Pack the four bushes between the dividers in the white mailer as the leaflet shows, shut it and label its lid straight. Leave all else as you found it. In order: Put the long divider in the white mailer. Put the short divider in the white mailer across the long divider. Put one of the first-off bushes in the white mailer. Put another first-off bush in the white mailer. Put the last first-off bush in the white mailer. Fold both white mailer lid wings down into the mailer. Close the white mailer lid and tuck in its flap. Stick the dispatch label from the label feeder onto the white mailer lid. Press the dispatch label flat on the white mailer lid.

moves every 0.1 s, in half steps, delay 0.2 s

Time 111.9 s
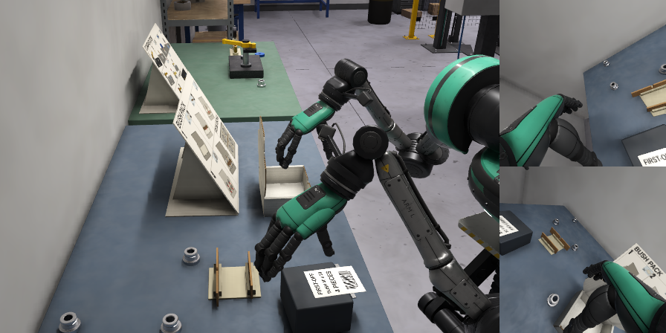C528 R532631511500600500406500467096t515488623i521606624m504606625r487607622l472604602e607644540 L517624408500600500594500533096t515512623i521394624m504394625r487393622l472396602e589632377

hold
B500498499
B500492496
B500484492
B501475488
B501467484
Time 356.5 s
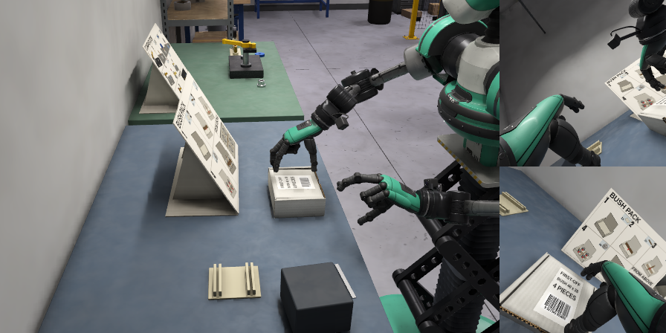C528 R528652548491600499401491493096t515487622i524602625m507602625r490540567l479539559e584625630 L555646485414550506550587497096t515510624i524398625m506396626r490460566l478461560e648600419

R512424534500500503500 L492490481
R513436536500500503500 L495492484
R511446532501500504500 L497494487
R509464524 L497496490
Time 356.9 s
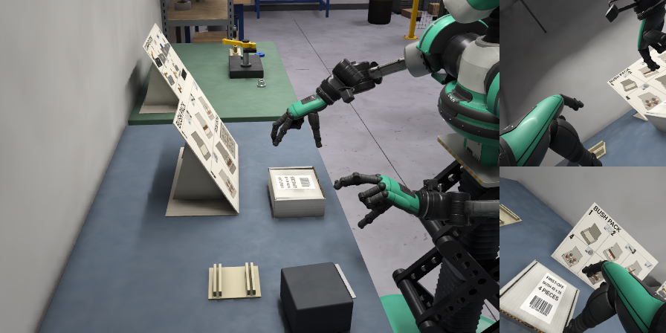C528 R530636555488599499401488493096t515487623i524606624m507606625r490540567l479539559e583620635 L554644481414550506550587497096t515512623i524396625m506394626r490460566l478461560e650596418

R507480512 L498496494
R504490505
hold
hold
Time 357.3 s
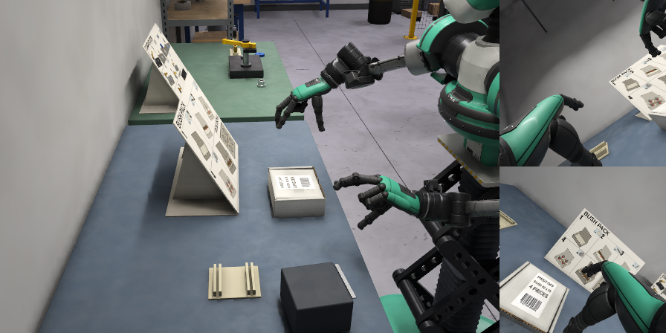C528 R532630559486599499401486493096t515487623i524606624m507606625r490540567l479539559e584618638 L553643479414550506550587497096t515512623i524396625m506394626r490460566l478461560e651595418

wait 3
L503498500
hold
hold
L500500500
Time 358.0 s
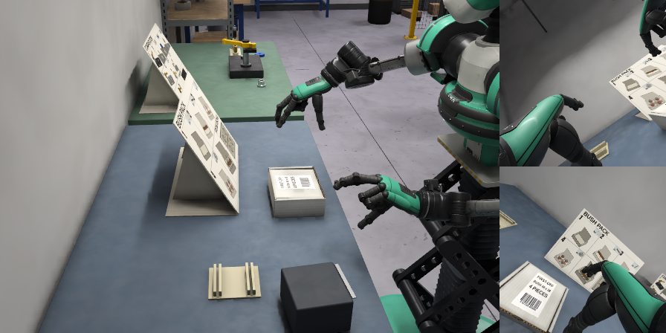C528 R532629559486599499401486493096t515487623i524606624m507606625r490540567l479539559e584618638 L553643479414550507550587497096t515512623i524396625m506394626r490460566l478461560e651595418

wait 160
R499506496t500508502i500495501m499495500
R498514491t500514502i500489501m499489500
R495528481500500497500t500514501i500488500m500488500
R491540473499500496500i500489500m500488500e493510482
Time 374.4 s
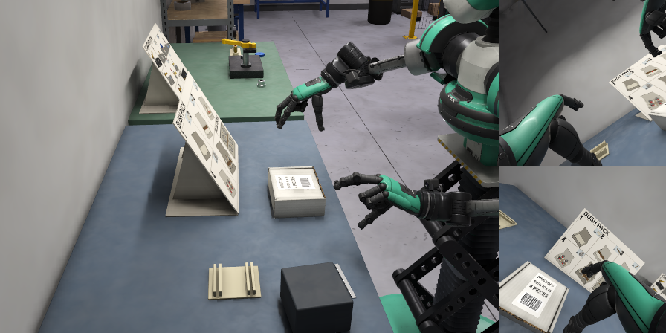C528 R532631558486599499401486493092t515494624i524600626m506601625r490540567l479539559e584618637 L553643479414550506550587497096t515512623i524396625m506394626r490460566l478461560e651595418

R490552469499500493500t500505500i500488500m500488500
R490556469i500487500m500488500
R492556471501500494500t500502498i500488500m500488500
R493558475501500494500t500507499i500488500m500488500
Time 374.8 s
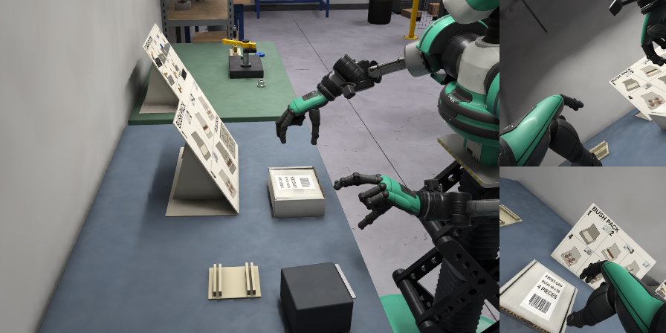C528 R530639553490600499401490493067t515505626i524586626m506587625r490540567l479539559e583620634 L553643479414550506550587497096t515512623i524396625m506394626r490460566l478461560e651595418

R493558482501500494500t500511500i500488500m500488500
R496558488499500496500t500512500i500488500m500488500
R495548494499500496500t500512500i500488500m500488500
R499536496t500511500i500494500m500489500
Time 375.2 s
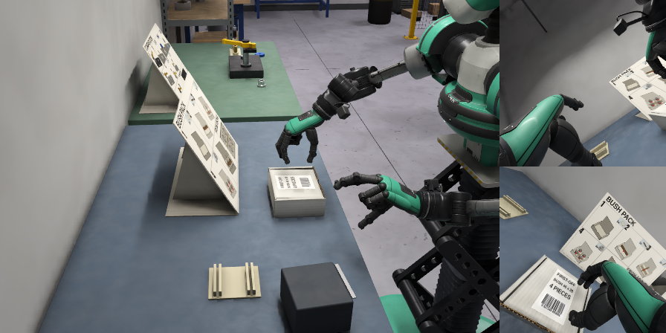C528 R528653548495600500400495493040t515514624i524568626m506570626r490540567l479539559e583626629 L553643479414550506550587497096t515512623i524396625m506394626r490460566l478461560e651595418

R500524497t500511500i500494500m500494500
R502514499500500500500t500511500m500496500
R501506502t500509500i500499500m500499500
Rt500503499i499496499m500497499r500500499l500500499
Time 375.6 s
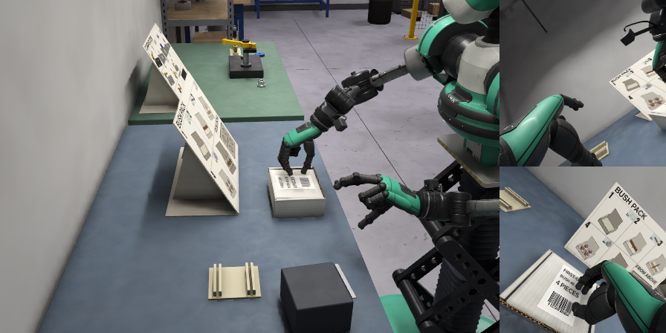C528 R528658547496600500400496493017t515528625i524560626m506560626r490540567l479539559e584628629 L553643479414550506550587497096t515512623i524396625m506394626r490460566l478461560e651595418

R500500500t500501500i500499500m500499500l501500500
Rt500501500i500499500m500499500
Rt500506499i500499499m500498499r500500499l500500499
R500502500t500503500i500501500m500501500r500500501l500500501
R500510500500500497500t500502500i500499500m500499500r499500500l500500501
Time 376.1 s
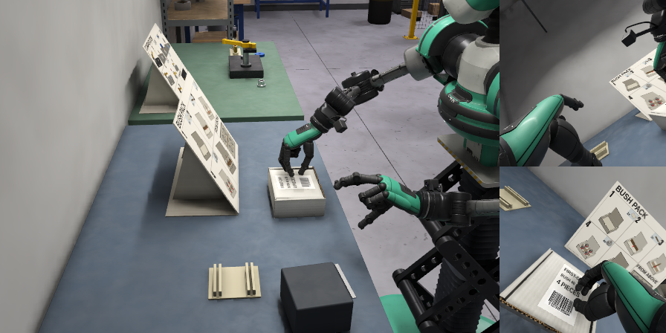C528 R528659548496600500400496493011t515532624i524558625m506558625r490540566l479539559e585628629 L553643479414550506550587497096t515512623i524396625m506394626r490460566l478461560e651595418

R500518500t500498501i500501501m500502501r500500501l500500501e500498500
R500516500t499500500m500501500
R500508503500500503500
R503508503499500506500t500501500
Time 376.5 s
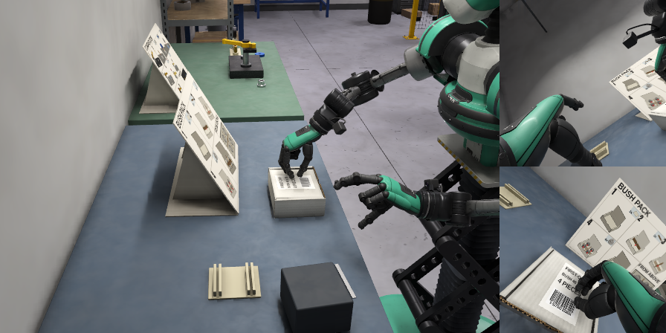C528 R528661547497600500400497493008t515534624i524557625m506558625r490540566l479539560e585628629 L553643479414550506550587497096t515512623i524396625m506394626r490460566l478461560e651595418

R501504502501502507500i500501500
R500494500i500501500
R499484493500500500500
R501480473
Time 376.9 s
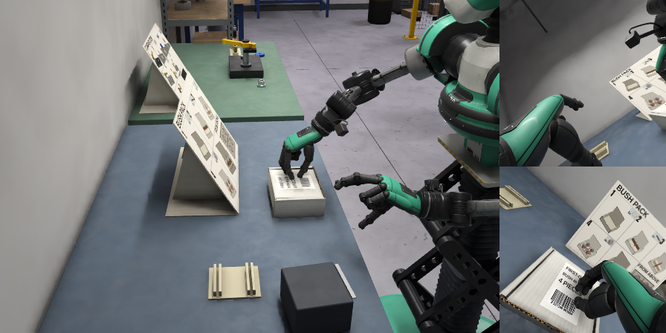C528 R529661547494600499400494493008t515535624i524558626m506558625r490540566l479539560e585628629 L554643479413550506550587497096t515512623i524396625m506394626r490460566l478461560e651595418

R505484455500500497500
R504496445502500496500
R503506449502500496500
R502516470499500496500
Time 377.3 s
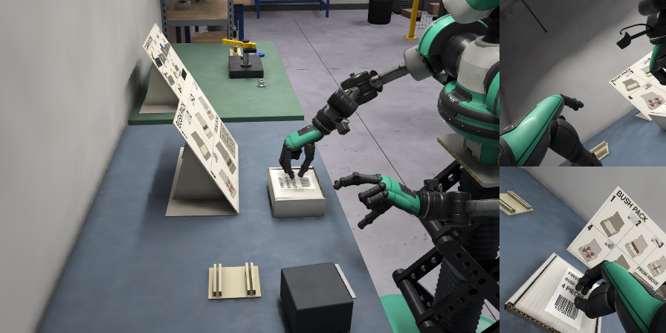C528 R529658541495600499400495493009t515535624i524559626m506558625r490540566l479539560e582628622 L553643479414550506550587497096t515512623i524396625m506394626r490460566l478461560e651595418

R502520490
R501518502500500500500
R500510503501500504500
R501508502499500506500
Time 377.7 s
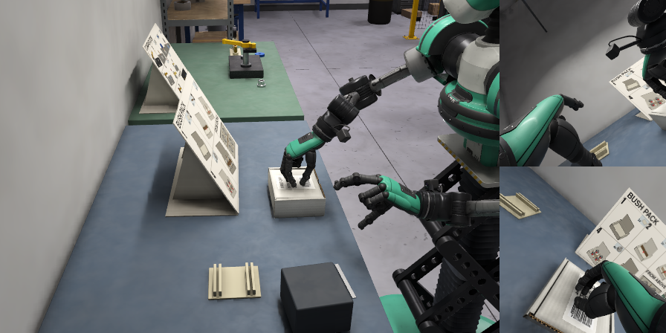C528 R529661536498600500400498493009t515535624i524559626m506558625r490540566l479539560e582629618 L553643479414550506550587497096t515512623i524396625m506394626r490460566l478461560e651595418

R501508502501500507500
hold
hold
R500508503500500500500
